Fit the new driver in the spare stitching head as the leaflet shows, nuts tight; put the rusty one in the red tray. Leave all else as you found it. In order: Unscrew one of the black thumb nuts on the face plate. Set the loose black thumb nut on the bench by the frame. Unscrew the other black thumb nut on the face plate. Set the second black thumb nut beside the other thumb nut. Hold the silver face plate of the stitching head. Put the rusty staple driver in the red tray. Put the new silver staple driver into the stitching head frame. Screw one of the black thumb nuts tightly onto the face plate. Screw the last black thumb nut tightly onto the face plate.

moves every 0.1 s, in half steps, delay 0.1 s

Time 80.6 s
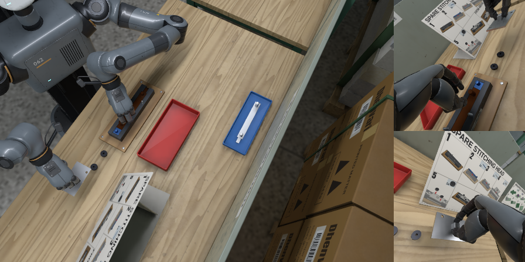C568 R405752306499600500566500424002t516532623i524555624m506545563r486543556e300705323 L437760367500600500446500584020t517471624i525435625m506435624r487460567e484740450

hold
L500500500
hold
R500496500
hold
hold
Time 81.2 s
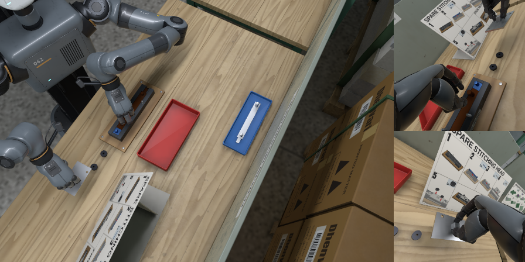C568 R405752306499600500566500424002t516532623i524555624m506545563r486543556e301705323 L437761367499600499446500584020t517471624i525435625m506435624r487460567e484740451

hold
L495510493
L489520487
L488524485
L488524489
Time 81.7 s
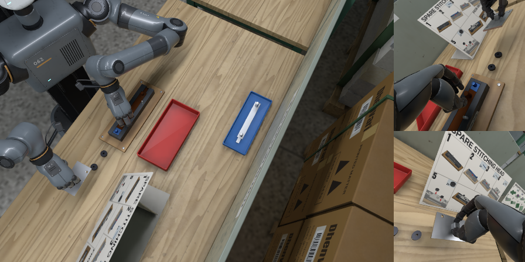C568 R405752306499600500565500424002t516532623i524555624m506545563r486543556e301705323 L435764365499600500446500584020t517471624i525435625m506435624r487460567e484742448

L492524494
L496520498
L499512502
Rt506515495
hold
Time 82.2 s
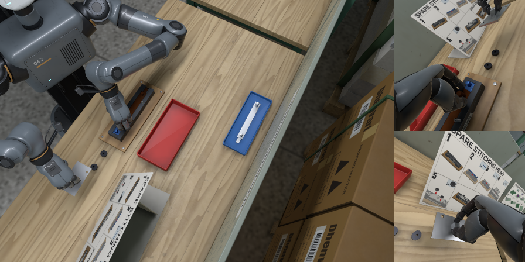C568 R405752306499600500565500424002t516532623i524555624m506545563r486543556e301705323 L434768364500600499446500584020t517471624i525435625m506435624r487460567e483743448

L500498500
hold
hold
Lt500494500i499506500m500504501
hold
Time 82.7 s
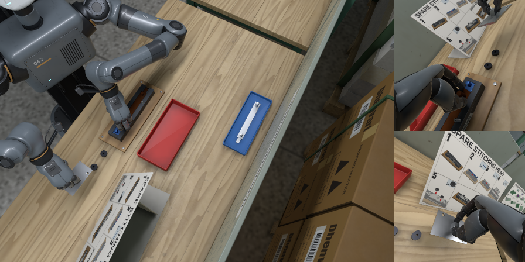C568 R405752306499600500565500424002t518532623i524556625m506545563r486543556e301705323 L434768364499600499446500584017t517470624i525437625m506436625r487460567e483743448

Rt503516495 Lt500494500i499506500m500505500
Lt500499499i499506499m500506499
Li500503499m500506499
Li500501500m500505500
Lm500505500
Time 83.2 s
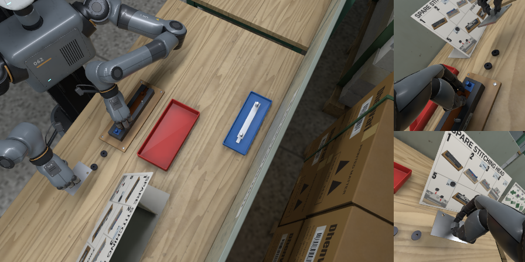C568 R405752306499600500565500424002t517532623i524556625m506545563r486543556e301705323 L434768364500600499446500584008t517468624i524442625m506444625r487460567e483743448

Lt500499500i500501500m500500499
Lt502482494i499510496m500507496r500500498
Lt504468486i499517492m500513492r500500497
L500498500t504467485i499518492m500515492r500500497
Lt504468485i499518492r500500497
Lt505468484i498519491m500514492r500500497
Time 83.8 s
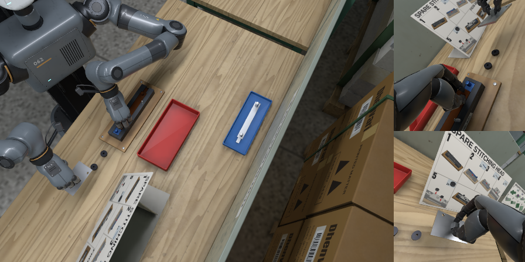C568 R405752306499600500565500424002t517532623i524556625m506545563r486543556e301705323 L434768364499600499446500584003t517464623i524443624m506447623r487460564e483743448

L501498498t505467484i498520491r500500497
L501488498r500500497
L500472500t505466482i498521490m500514491r500500497
L498452499503502495500t506462479i498524489m500516490
L498434499508502484500t507459475i498526487m500518488r500499498e504424459
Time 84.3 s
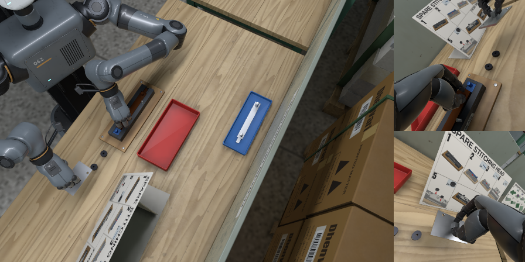C568 R406752306499600500566500424002t517532623i524556625m506545563r486543556e301705323 L435764364500600499446500584002t517463623i524443625m506447623r487460559e483740446

Re500500500 L503422495512500477500e501388451
Re500500500 L513418489514498473500e493380458
L536438474513500480500m500519488r500499499e491398482
L568470457507500490500e499440511
L591492448e504476522
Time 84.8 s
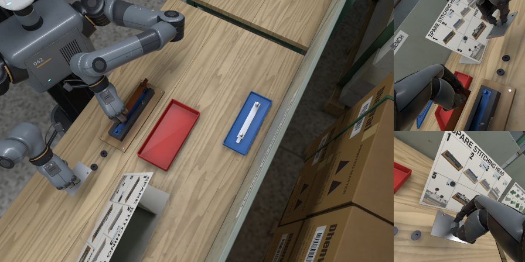C568 R405752306499600500565500424002t517532623i524556625m506545563r486543556e301705323 L440747360518598509446502584001t517463622i524443625m506448623r487458557e483715439

L595498449e506500519
L593498448
L590498446
L578498451
Rt502516495i499486494 L557500465
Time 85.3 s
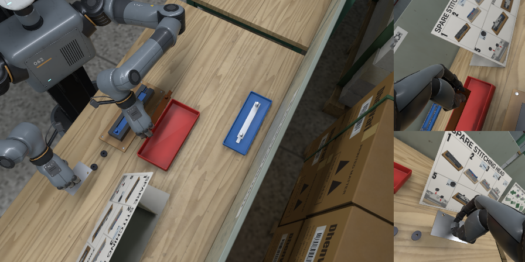C568 R405752306499600500565500424002t517532623i524556625m506545563r486543556e301705323 L465747345518598510446501584001t517463622i524443625m506448624r487458557e483715440

L535500478
L514500491
hold
hold
hold
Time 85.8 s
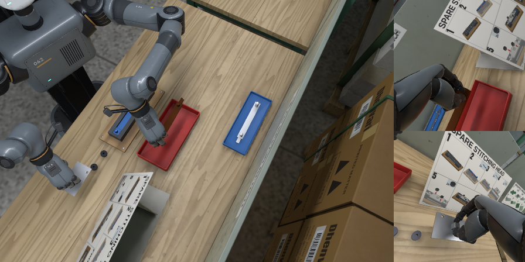C568 R405752306499600500565500424002t516532623i524556625m506545563r486543556e301705323 L472747341518598509446502584001t517463622i524443625m506448624r487458557e483716440

L499498502501500498500
Li498527486m500518488r500499499
hold
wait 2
Rt505515495
hold
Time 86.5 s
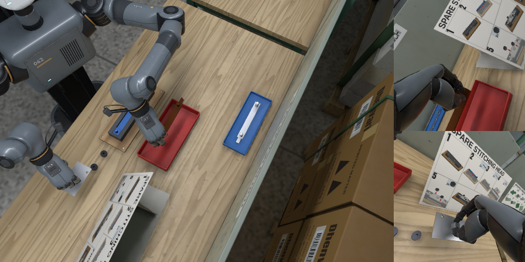C568 R405752306499600500565500424002t516532623i524556625m506545563r486543556e301705323 L472747341518598509446502584001t517463622i524443625m506448624r486457556e483716440

hold
L496518503500500500500
L496542503499502502500
L496564503496504503500
L498574504495504502500
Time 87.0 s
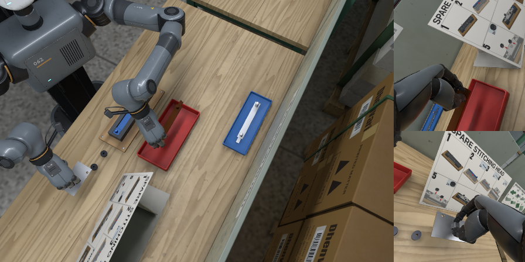C568 R405752306499600500565500424002t516532623i524556625m506545563r486543556e301705323 L471755341517598507447503585001t517463622i524443625m506448624r486457556e484720442

L497570505
L498556504
L497552501
L497548501
L499540502e501526503
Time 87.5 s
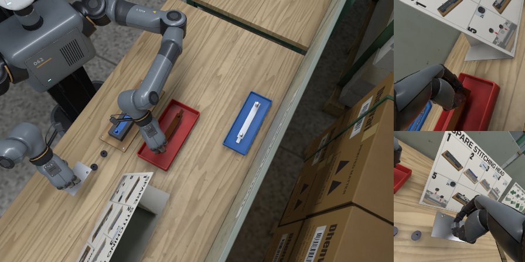C568 R405752306499600500565500424002t516532623i524556625m506545563r486543556e301705323 L471772342517598506448504585001t517463622i524443625m506448624r486457556e485727444

L499526502e501518503
L499512502
hold
hold
hold
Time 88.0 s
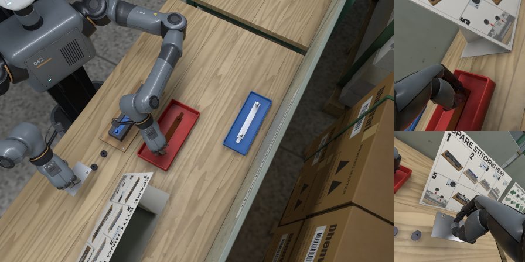C568 R405752306499600500565500424002t517532623i524556625m506545563r486543556e301705323 L471776342517598505448504585001t517463622i524443625m506448624r486457556e485729444

L500498500500500500500t504469485i498521490m500514492
Lt501489496i499508497m500505497
L499498502500500500500t500501500i500499500m500499500
L499494502t500501500i500499500
L497478501t500501500i500498500m500498500
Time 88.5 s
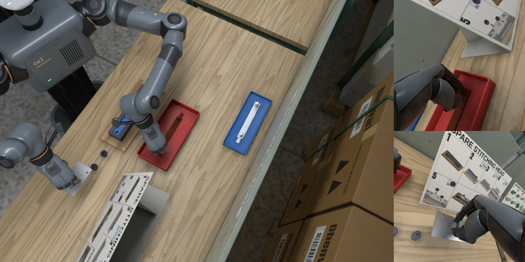C568 R405752306499600500565500424002t516532623i524556625m506545563r486543556e301705323 L471776342516599505448504585006t517466623i525440625m506446624r486457556e485729444

L498458499t500501499m500498499
L500438500t500504500i500496500m500493500r500501502
L507428504500498500500t500505500i500495499m500491500r500501505
L530442516499488502500t500504501i500496500m500492501r500501505
L555464529497476501500r500501505
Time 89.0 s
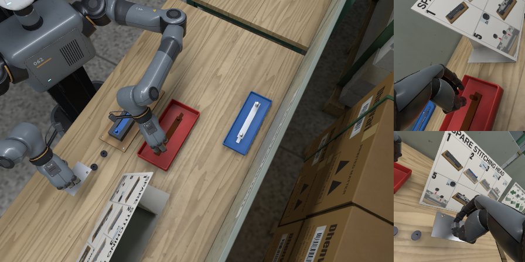C568 R405752306499600500565500424002t517532623i524556625m506545563r486543556e301705323 L473761343516599505445504583018t517470623i525435625m506437624r487458560e485723445

L571484537496468503500r500501505
L579496544496464503500r500501505
L580500545496464503500
L582498546497464501500
L584500547497464501500
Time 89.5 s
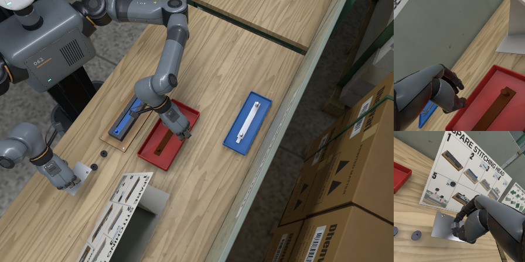C568 R405752306499600500566500424002t517532623i524556625m506545563r486543556e301705323 L494759353512599506421505561020t517471623i525435625m506436624r487459566e486721455

L586502548495462502500
L585500545495462502500
L583500544496464503500
L580498545497464501500
L580498545497464501500
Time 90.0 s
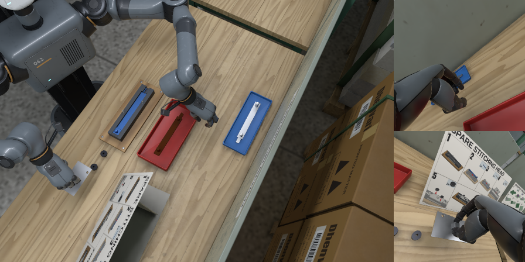C568 R405752306499600500565500424002t517532623i524556625m506545563r486543556e301705323 L517759365507600506405505531020t517471623i525435625m506436625r487459566e486720461

L582496546495464502500
L585498549495462502500e500508509
L581498548497464501500
L577502543497464501500
L579500544496464500500
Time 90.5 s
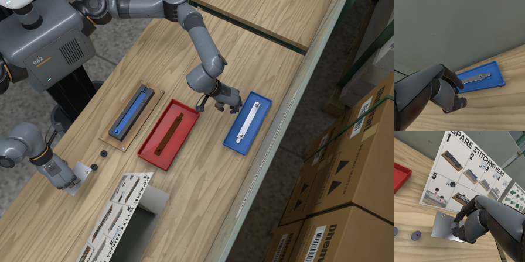C568 R405752306499600500565500424002t517532623i524556625m506545563r486543556e301704323 L540759377504600504400504496020t517471623i525435625m506436625r487459566e486720461

L582498546496464500500
L582498546495462502500
L580502545496464503500
L576506540497466501500
L567512536496468500500
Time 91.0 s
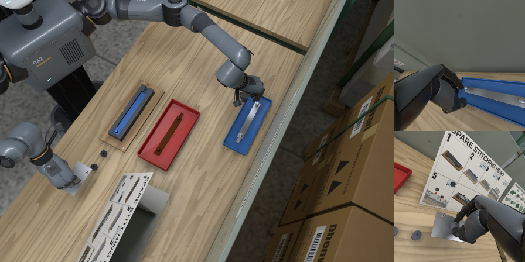C568 R405752306499600500565500424002t517532623i524556625m506545563r486543556e301704323 L560759388500600501406501466020t517471623i525435625m506436625r487459566e486720456

L542526522498480499500
L516536508
L502526501
hold
hold
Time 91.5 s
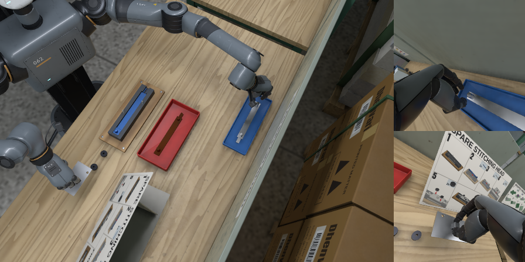C568 R405752306499600500565500424002t517532623i524556625m506545563r486543556e301704323 L568765392500600500411500455020t517471623i525435625m506436625r487459566e486721450

hold
L500500500
hold
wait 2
L504510497
L509522496
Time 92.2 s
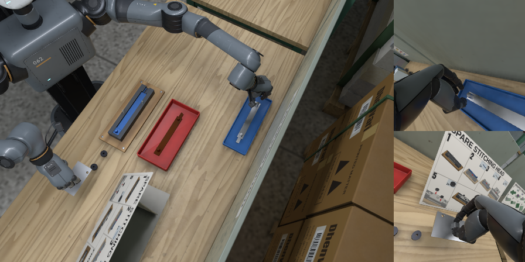C568 R405752306499600500565500424002t517532623i524556625m506545563r486543556e301704323 L568765392501600500411501455020t517471623i525435625m506436625r487459566e486721450

L512534495
L512540495
L505532498
L500522500
L499510502
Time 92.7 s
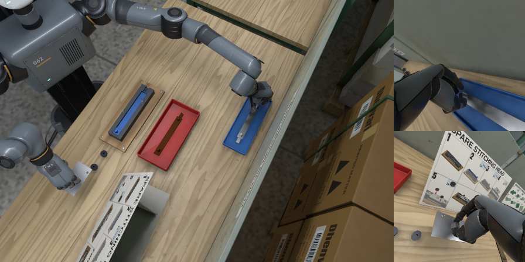C568 R405752306499600500565500424002t517532623i524556625m506545563r486543556e301704323 L570774391500600500411500455020t517471623i525435625m506436625r487459566e485725446

hold
hold
Lt500496500i499506499m500505500
hold
Lt500496500i499506500m500505500
Lt500501500i500504500m500505500
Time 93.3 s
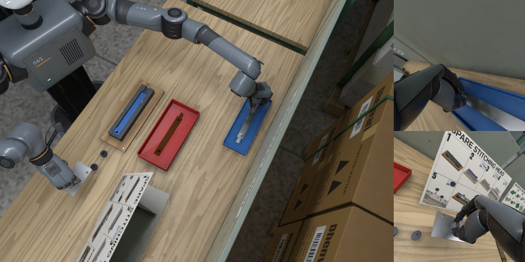C568 R405752306499600500565500424002t517532623i524556625m506545563r486543556e301704323 L570775391501600500411500455012t517468624i525441624m506440625r487459566e485725446

Li500504500m500505500
Li500505500m500505500
Li500505500m500505500
Lt502483495i499507497m500507496r500500499
Lt503470489i499512494m500511493r500500497
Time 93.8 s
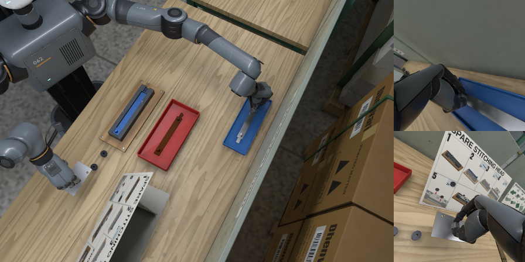C568 R405752306499600500565500424002t517532623i524556625m506545563r486543556e301704323 L570775391501600500411501455006t517469623i524446625m506447625r487459566e485725446

Lt505465484i499515492m500513491
Lt504468485r500500497
Lt505468485i499518492m500515491r500500497
hold
Lr500500497
